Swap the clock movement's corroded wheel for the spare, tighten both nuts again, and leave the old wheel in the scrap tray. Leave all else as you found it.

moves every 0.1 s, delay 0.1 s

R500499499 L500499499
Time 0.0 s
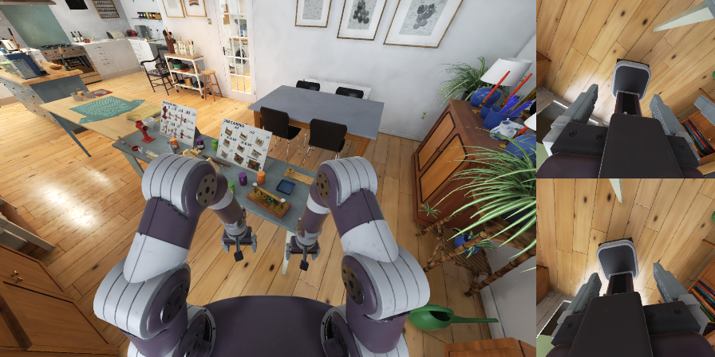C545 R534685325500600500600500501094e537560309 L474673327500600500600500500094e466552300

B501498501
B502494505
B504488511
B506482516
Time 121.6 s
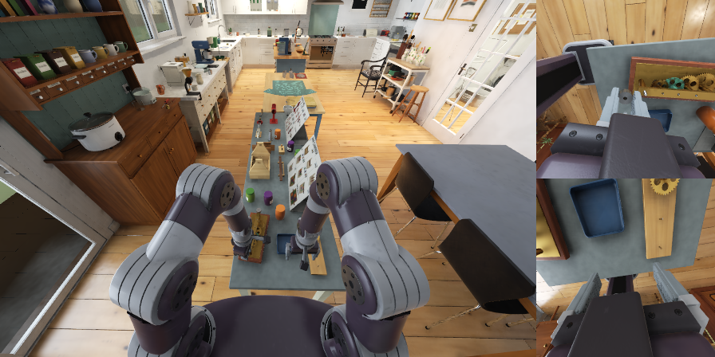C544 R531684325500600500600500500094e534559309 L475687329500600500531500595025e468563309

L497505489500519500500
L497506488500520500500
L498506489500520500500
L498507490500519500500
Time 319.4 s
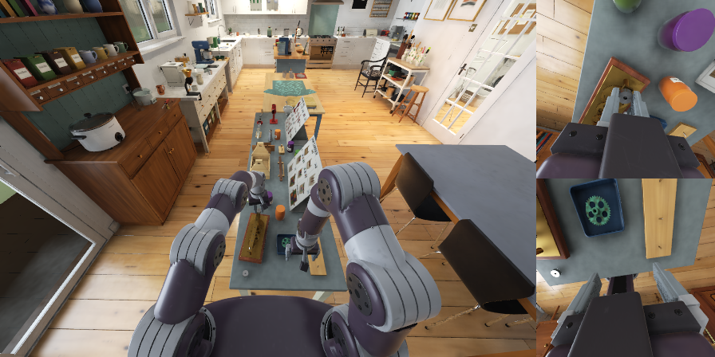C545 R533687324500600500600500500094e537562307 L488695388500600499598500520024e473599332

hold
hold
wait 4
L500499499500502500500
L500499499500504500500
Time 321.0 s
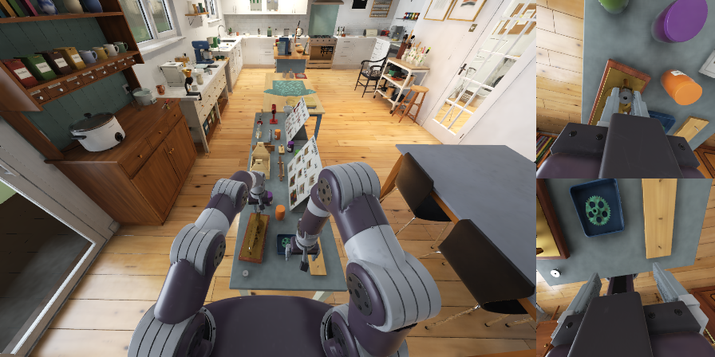C545 R533687324500600500600500500094e537562307 L488695388500600499600500505024e473599332

hold
hold
hold
L500499499501501500515
L500499499501500500514
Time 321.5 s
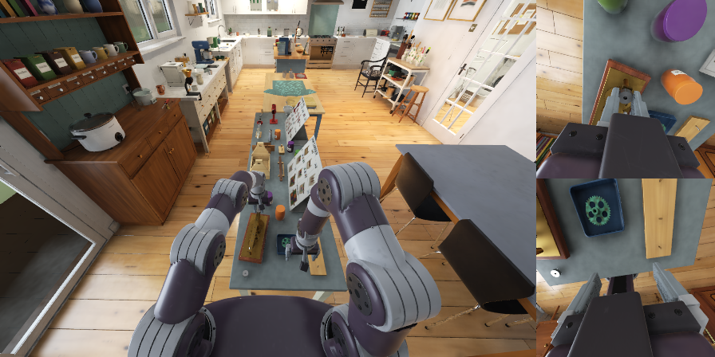C545 R533687324500600500600500500094e537562307 L488695388500600499600500505024e473599332

L500499499500500500500
hold
hold
hold
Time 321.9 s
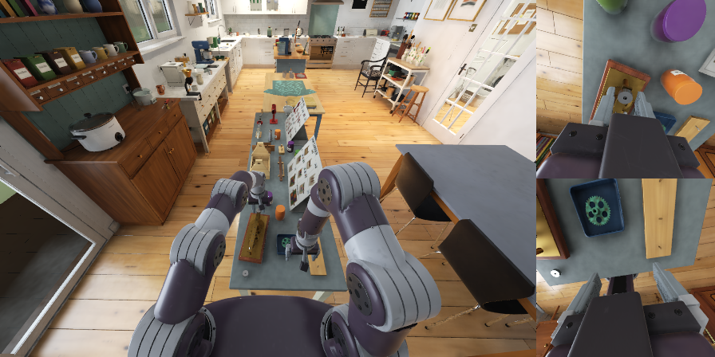C545 R533687324500600500600500500094e537562307 L488695388500600499600500505038e473599332

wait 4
L499500498
hold
hold
hold
L500493500
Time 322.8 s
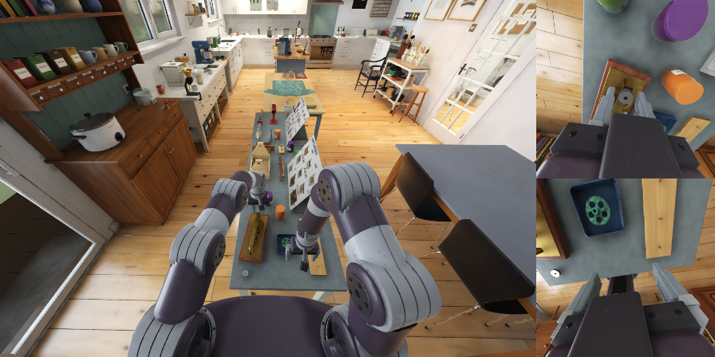C545 R533687324500600500600500500094e537562306 L488695387500600499600500504038e473599332

L500487499500501500500
L499483497
L498483491500501500500
L495486478500502500500
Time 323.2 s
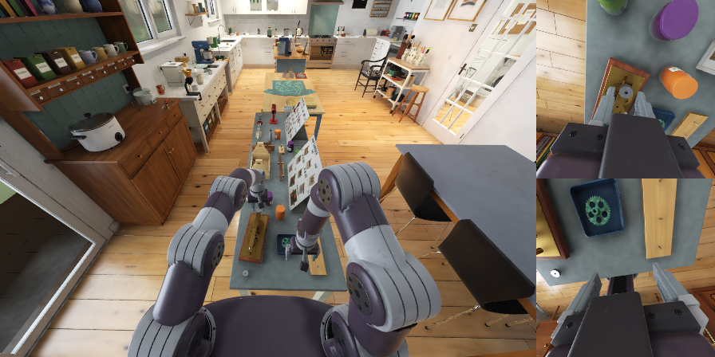C545 R533687324500600500600500500094e537562306 L488690387500600500600500504038e473595331

L493490463500503500500
L492493456500503500500
L492496455499502500500
L492499457499502500500
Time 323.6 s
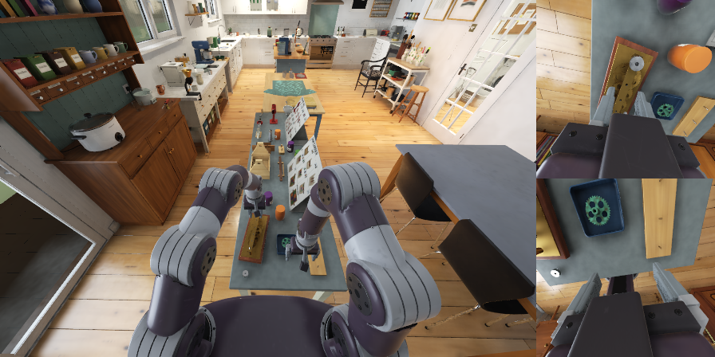C545 R533687324500600500600500500094e537562307 L485686372500600500600500500038e472582324

L493500458499503500500
L493500458499503500500
L492500458499503500500
L492500459499503500500
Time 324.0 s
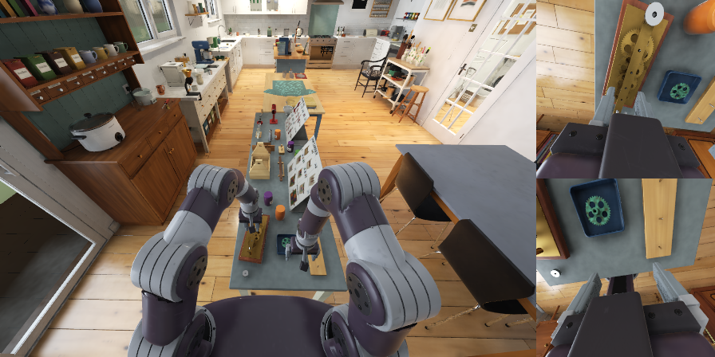C545 R533687325500600500600500500094e537563307 L482686355500600500600500496038e471573317

L493500459499503500500
L493500460499503500500
L493501462500503500500
L493503464500503501500
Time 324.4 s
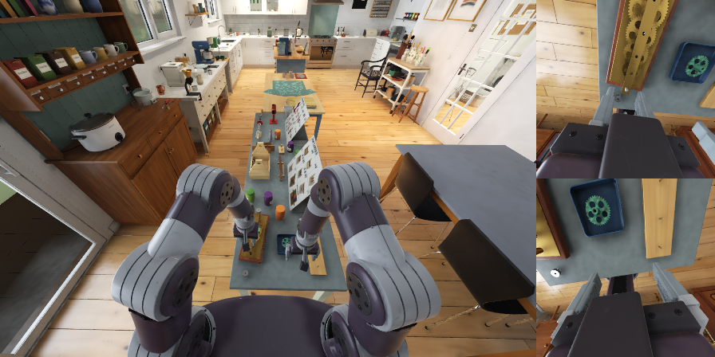C545 R533687325500600500600500500094e537563307 L479687338500600500600500492038e470567310

L493507464499503501500
L493515465499503500500
L494524467499504500500
L495530476500503500500
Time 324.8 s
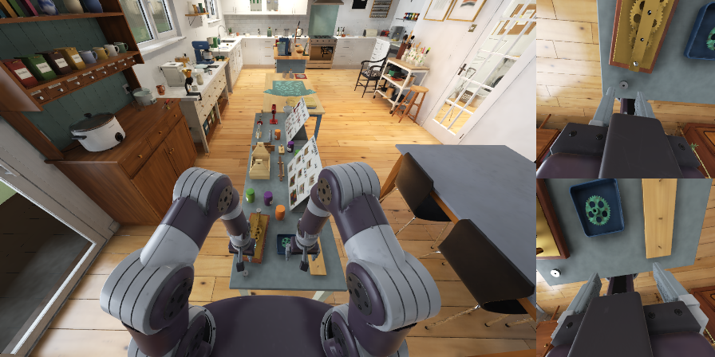C545 R533687325500600500600500500094e537563307 L476692324500600500599500487038e470566307

L497532485
Re500500501 L498531493e503530508
L499529497
L500522498
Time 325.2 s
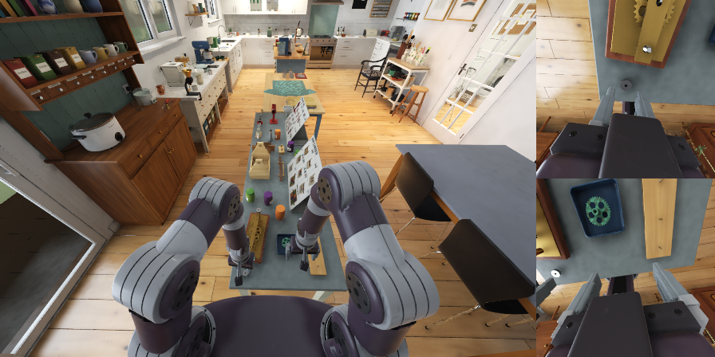C545 R533687325500600500600500500094e537562307 L475705319500600499599500485038e472577311

L500515498
L500507499
hold
L500499500
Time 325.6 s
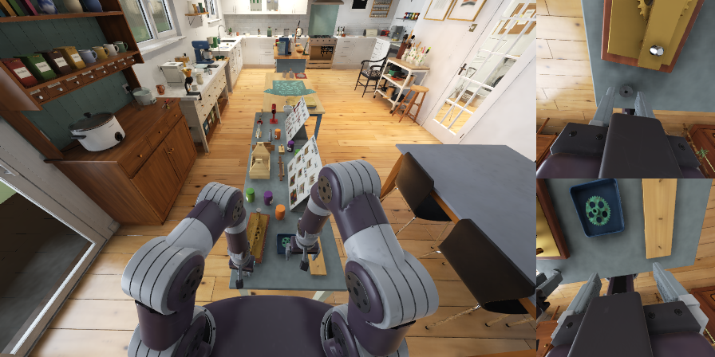C544 R531684325500600500600500500094e535559307 L473708319500600500599500485038e471581313

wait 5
L501500500
hold
hold
hold
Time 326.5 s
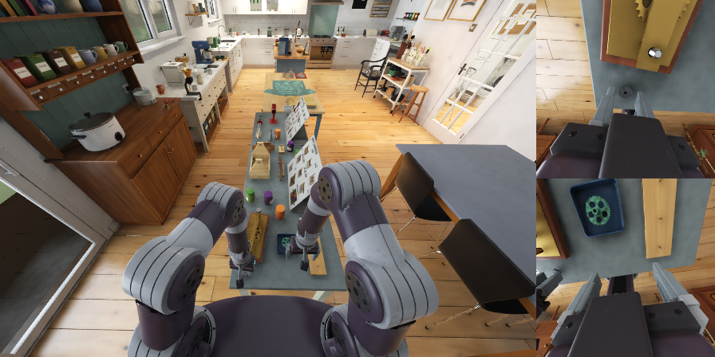C544 R531684325500600500600500500094e535560307 L473708319500600500599500485038e471581314

L500504499500500500503
L500509499500500500497
L500511499
L500510499
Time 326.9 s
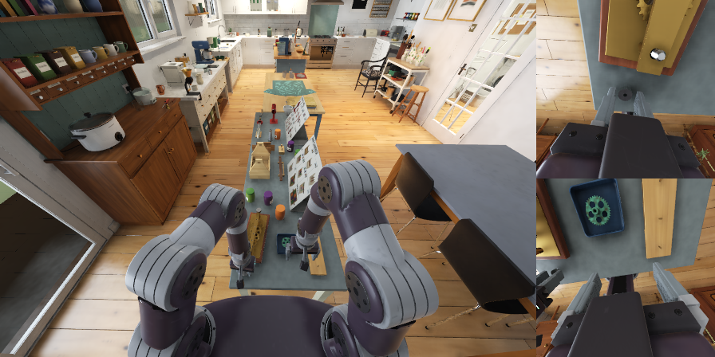C544 R531684325500600500600500500094e535560307 L473711319500600499599500485035e471583315

L500506499
hold
hold
hold
hold
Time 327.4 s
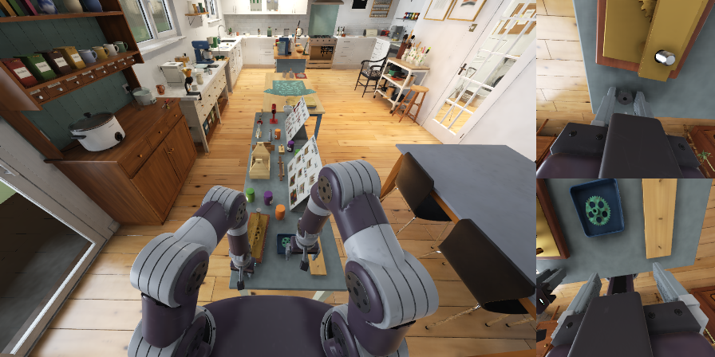C544 R531684325500600500600500500094e535559307 L473713319500600500599500485035e472586315

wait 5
L500500499500500500484
hold
hold
hold
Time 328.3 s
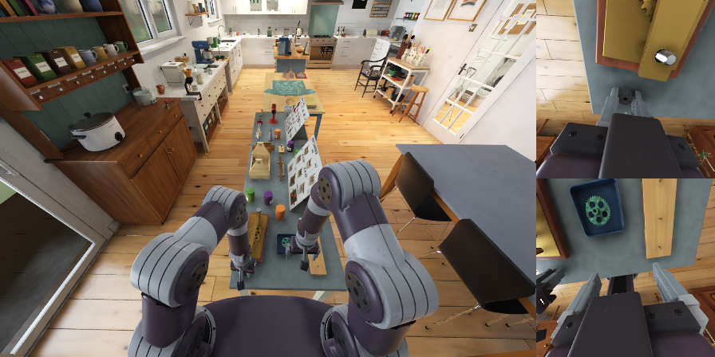C544 R531684325500600500600500500094e535560307 L473714319500600499599500485025e472587316

hold
L500499499500500500493
L500499499500500500504
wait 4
L499495499
L499490499
Re500500499 L500483499e500484500
L501478500500499500500
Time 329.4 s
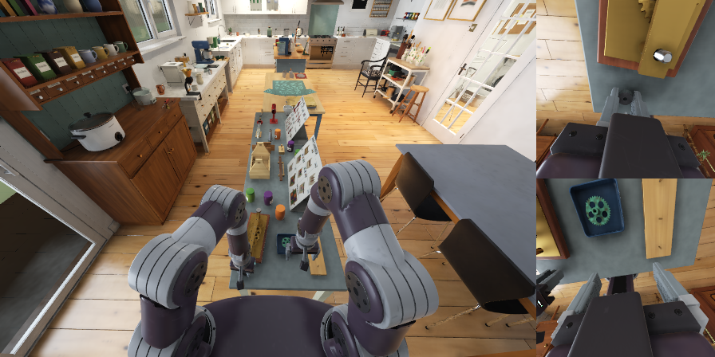C545 R531684325500600500600500500094e535560307 L473712319500600499599500484025e471585315

L501472501500495500500
L501469501500492500500
L501468504500489500500
L501471507500486500500
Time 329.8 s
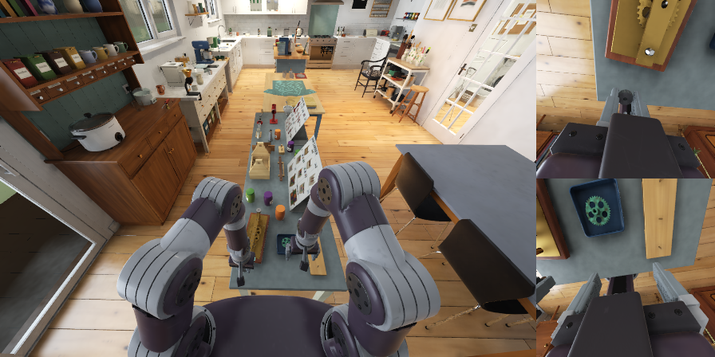C545 R533687325500600500600500500094e537562307 L476705319500600500599500490025e473576311

L503473513499484500500
L505476519499483500500
L506482524500483500500
L506489526500483500500
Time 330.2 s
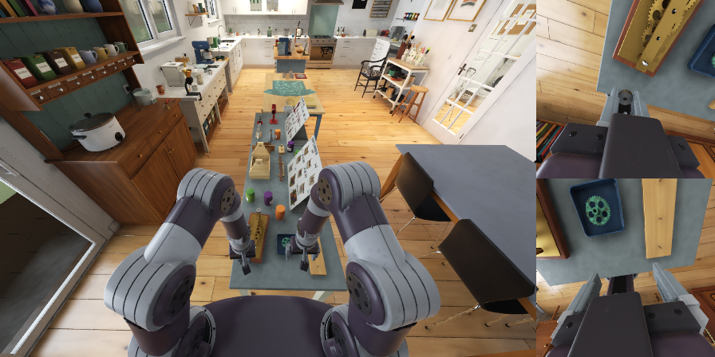C545 R533687325500600500600500500094e538562307 L477692325500600499599500513025e471567307

L506497525500485500500
L506502522501488500500
L505504517501491500500
L503504512501494500500
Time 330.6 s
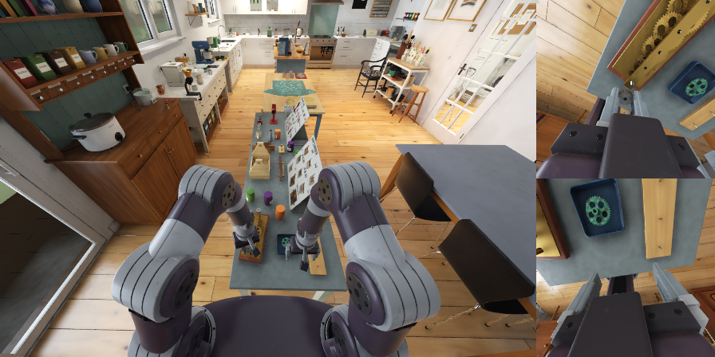C545 R533687325500600500600500500094e537562307 L480690335500600499594500535025e471568310

hold
L500500501
hold
hold
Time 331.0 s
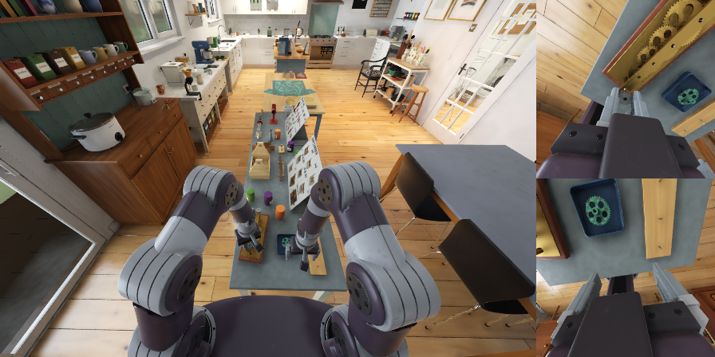C545 R533687325500600500600500500094e537562307 L480691338500600500592500540025e471570312

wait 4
L500500499
L500501498
L500501498
L500501499
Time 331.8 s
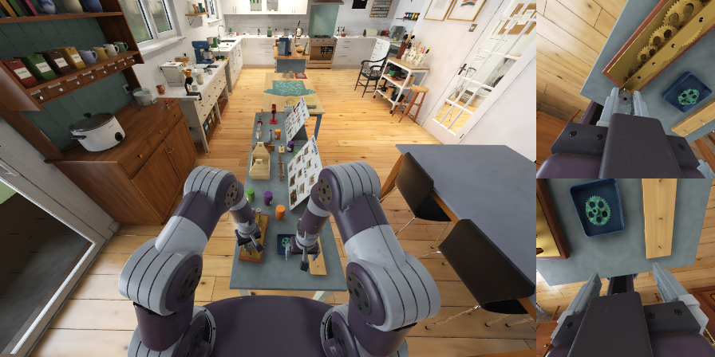C545 R533687325500600500600500500094e537562307 L480692338500600500592500540025e472570312

hold
L499501499
hold
L500501499
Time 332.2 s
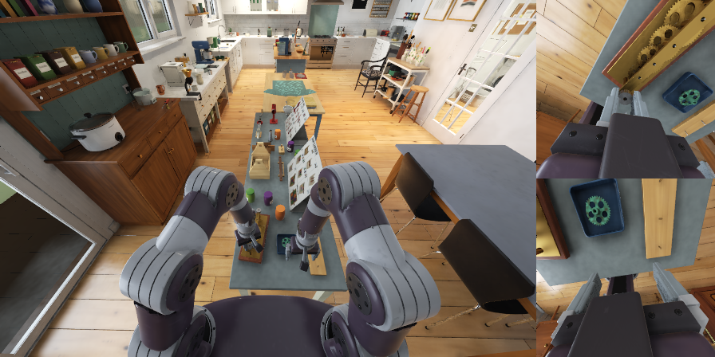C545 R533687325500600500600500500094e537562307 L480692338500600500592500540025e472571313

hold
L500501499
L500501499
L500501499
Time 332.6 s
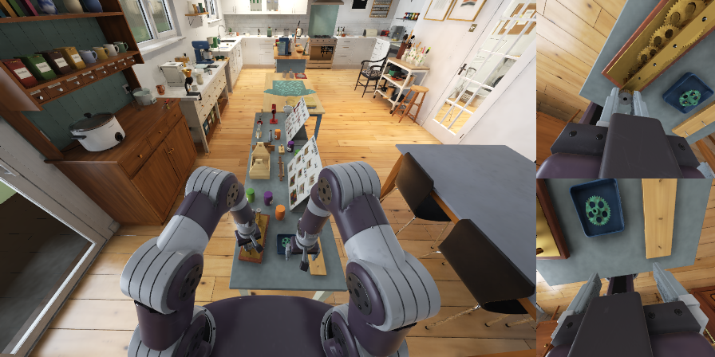C545 R533687325500600500600500500094e537562307 L480693338500600500592500540025e472571313

L500501499
hold
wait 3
L499500499
hold
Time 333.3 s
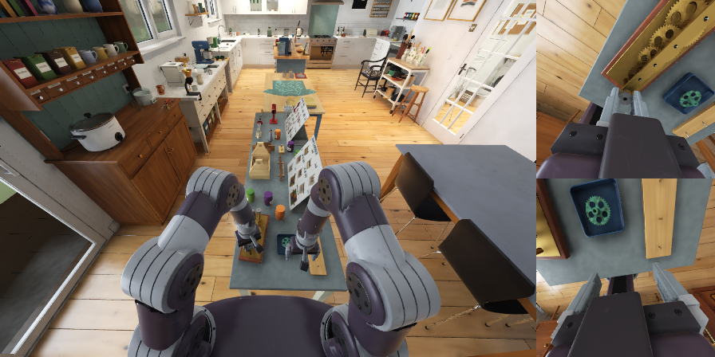C545 R533687325500600500600500500094e537562307 L480694338500600500592500540025e472572313

L500500499
L500500498500503500500
L500501498500508500500
L500501498500515500500
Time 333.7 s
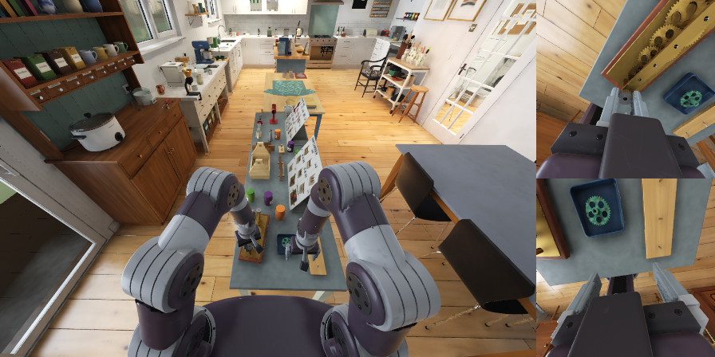C545 R533687325500600500600500500094e537562307 L480694338500600500592500538025e472572313

L500501498500520500500
L500501498500525500500
L500500498500530500500
L500500498500532500500
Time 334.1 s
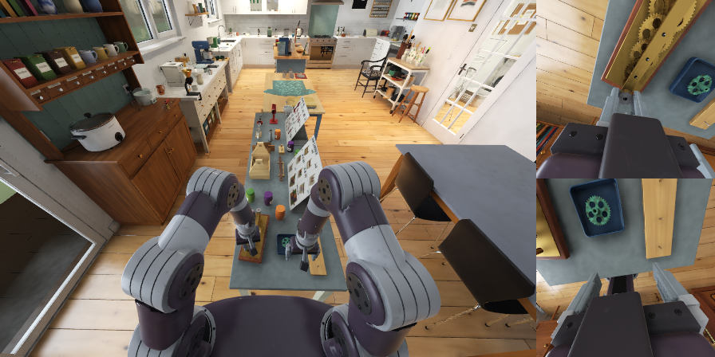C545 R533687325500600500600500500094e537562307 L480694338500600500599500512025e472572313

L500500498499533500500
L500500498500534500500
L500500498500534500500
L500500498500533500500
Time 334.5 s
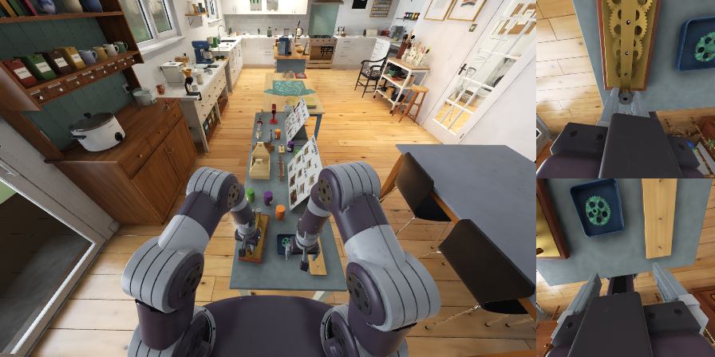C545 R533687325500600500600500500094e538562307 L480694338500600500593500464025e472572313

L500500498500533500500
L500500499500533501500
L499500499500533501500
L499500499500533500500
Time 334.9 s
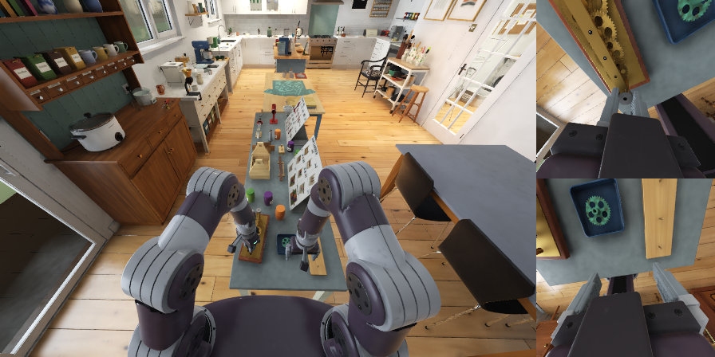C545 R533687325500600500600500500094e537562307 L480694338500600500566500425025e472572313

L499500499500533500500
L499500499500533500500
L499500499500534500500
L499500499500533500500
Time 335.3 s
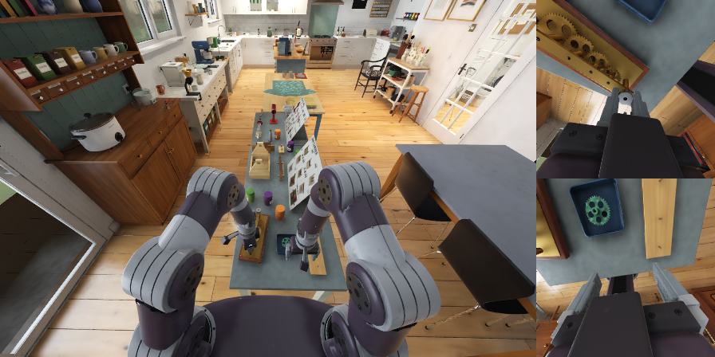C545 R533687325500600500600500500094e537562307 L480694338500600500523500403025e472572313

L499500499500533500500
L499500499500533500500
L499500499500533500500
L499500499500533500500
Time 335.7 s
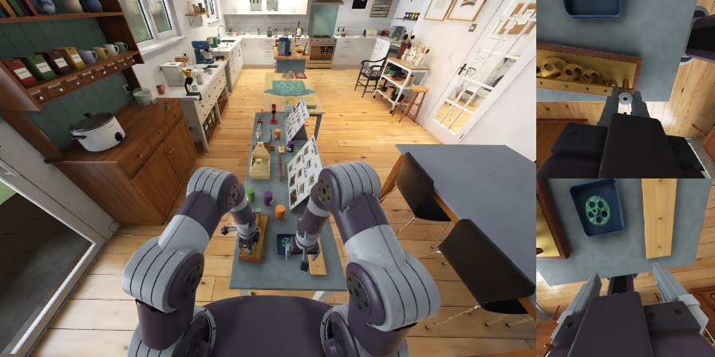C545 R533687325500600500600500500094e537562307 L480694338500600500474500403025e472572313

L499500499500533500500
L500500499500533500500
L500500499500533500500
L500500499500533500500
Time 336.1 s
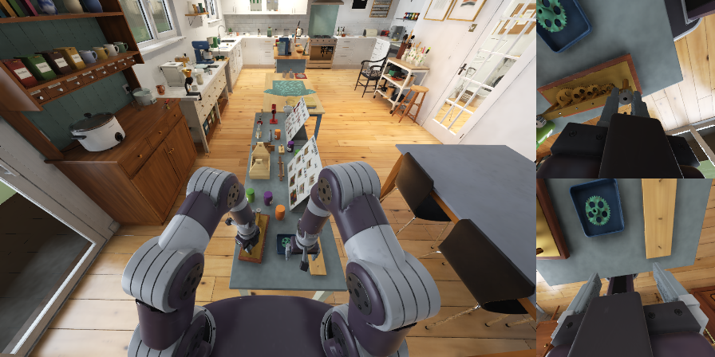C545 R533687325500600500600500500094e537562307 L480694338500600500432500427025e472572313

L500500499500533500500
L500500499500531500500
L500500499500527500500
L500500499500522500500
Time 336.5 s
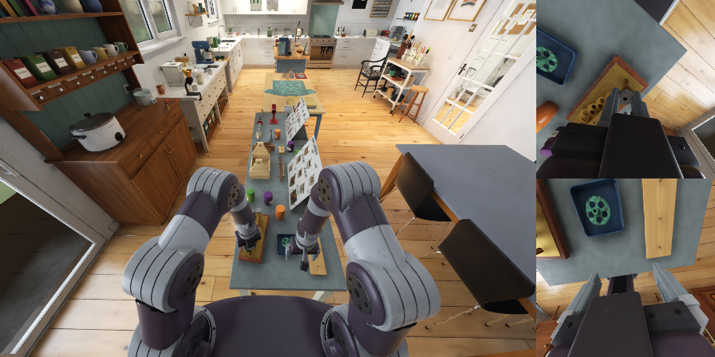C545 R533687325500600500600500500094e537562307 L480694338500600500408500462025e472572313

L500500499500518500500
L500500499500512500500
hold
hold
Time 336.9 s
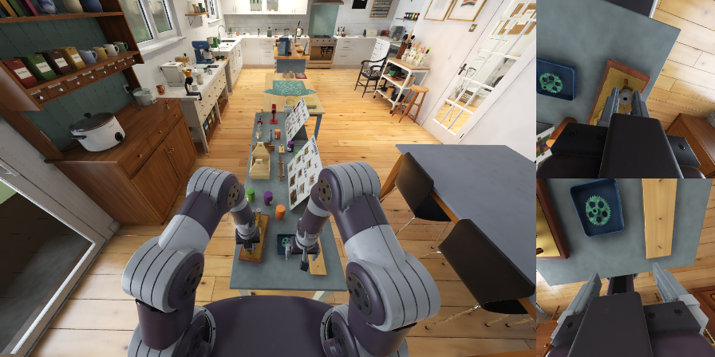C545 R533687325500600500600500500094e538562307 L480694338500600500400500493025e472572313

hold
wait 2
L500500499500500500514
L500500499500500500510
hold
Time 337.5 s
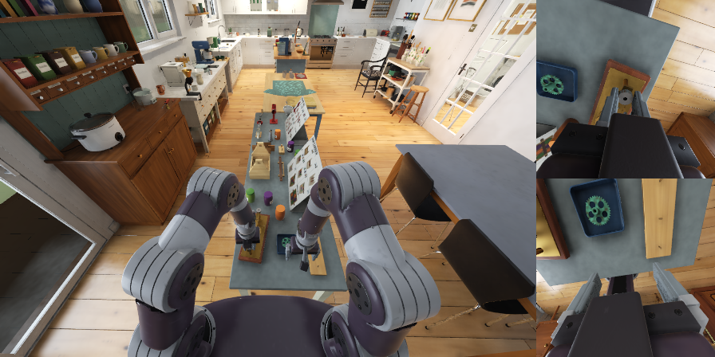C545 R533687325500600500600500500094e537562307 L480694338500600500400500495036e472572313

hold
L500499500501492500500
L500499500501479500500
L500499499500465500500
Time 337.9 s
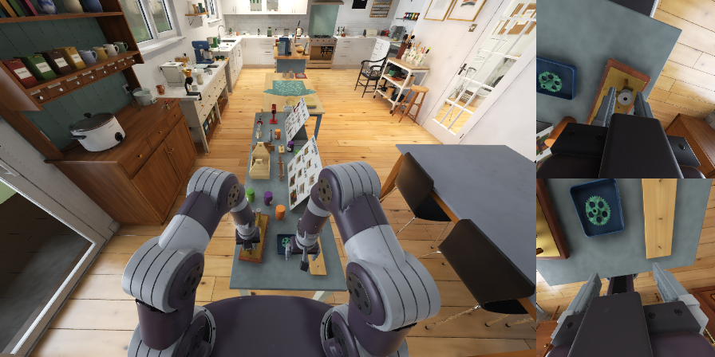C545 R533687325500600500600500500094e537562307 L480694338500600501401500486035e472572313

L500499499500453500500
L500499499500446500500
L500499499500443500500
L500499499500443500500
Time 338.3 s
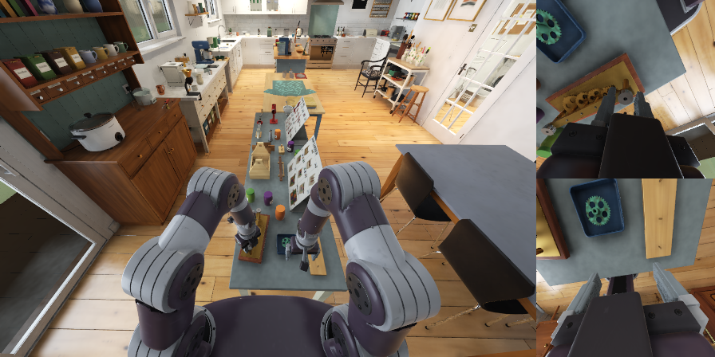C545 R533687325500600500600500500094e537562307 L480694338500600500433500425035e472572313

L500500499500443500500
L500500499500443500500
L500499499500443500500
L500499499500443500500
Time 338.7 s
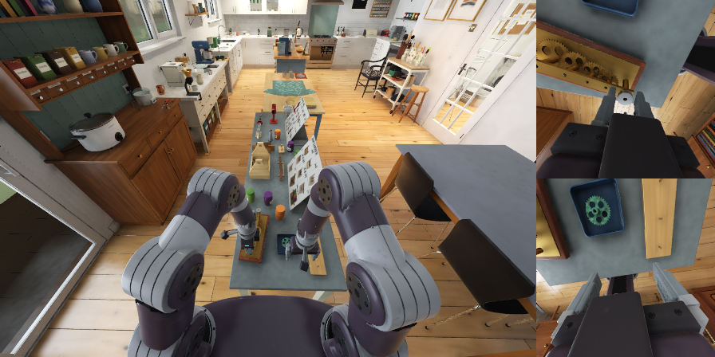C545 R533687325500600500600500500094e537562307 L480694338500600500511500401035e472572313

L500499499500443500500
L499500499500443500500
L500499499500443500500
L500499499500443500500
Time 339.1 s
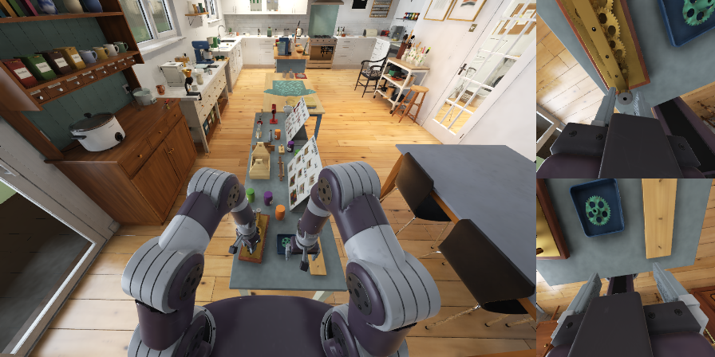C545 R533687325500600500600500500094e537562307 L480694338499600500581500441035e472572313

L500499500500443500500
L500500499500443500500
L500500499500443500500
L500499499500443500500
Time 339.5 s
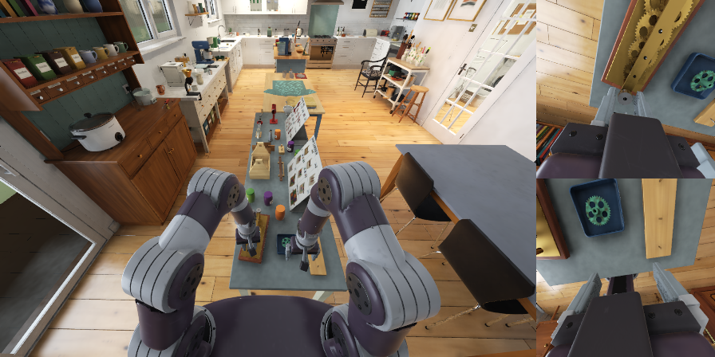C545 R533687325500600500600500500094e537562307 L480694338500600499598501521035e472572313

L500499499501443500500
L499499499501443500500
L500499499500443500500
L500499499500448499500
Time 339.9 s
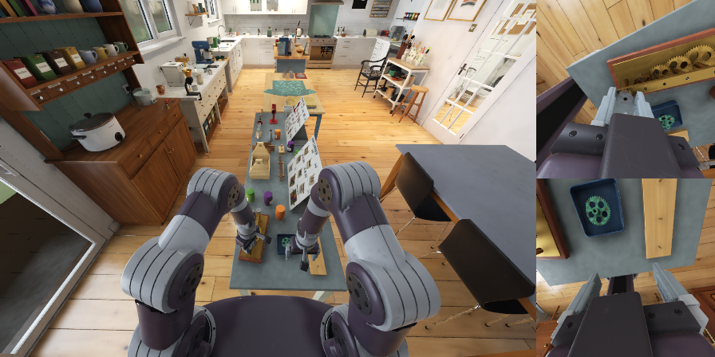C545 R533687325500600500600500500094e537562307 L480694338500600500550500587035e472572313

L500500499501458500500
L500500499501472500500
L500499499500487500500
hold
